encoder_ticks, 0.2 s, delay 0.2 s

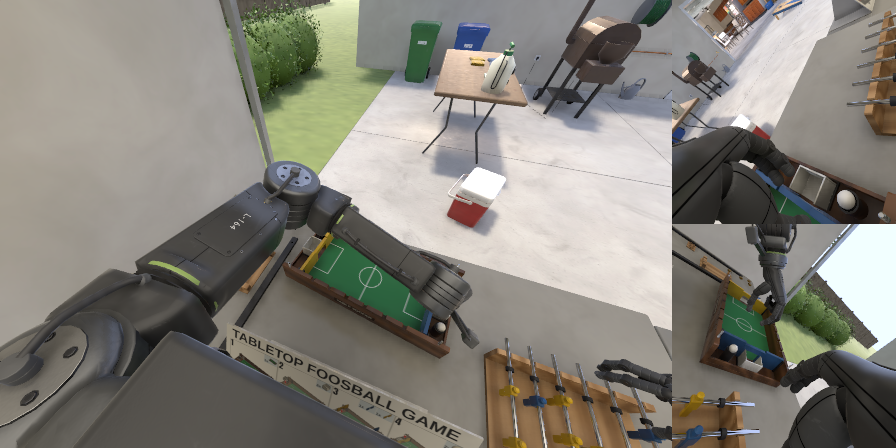R joints 95 114 -113 114 131 -50 -76, 326 -412 216, 14 18 -97, 60 77 22, 78, tips 13 -7 104, 20 82 106, 5 85 105, -8 34 56, -17 33 50. L joints 82 6 -106 107 39 -65 80, 405 -137 169, 0 0 -100, -80 60 0, 35, tips 13 -16 104, 20 -63 106, 5 -63 105, -8 -33 56, -18 -33 50. Torso joints 793. Base. Camera 126 24 681, 62 24 -75, 36 -93 0
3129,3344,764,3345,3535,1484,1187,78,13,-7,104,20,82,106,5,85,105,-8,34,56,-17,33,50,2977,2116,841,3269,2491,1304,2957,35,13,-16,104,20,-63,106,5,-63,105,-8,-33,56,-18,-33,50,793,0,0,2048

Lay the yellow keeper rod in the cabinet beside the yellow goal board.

3102,3337,699,3253,3481,1281,882,40,13,15,105,20,63,105,5,65,105,-8,34,56,-18,32,51,3050,2432,799,3510,2474,1346,2934,35,13,-16,104,20,-63,106,5,-63,105,-8,-33,56,-17,-33,50,792,0,0,2048
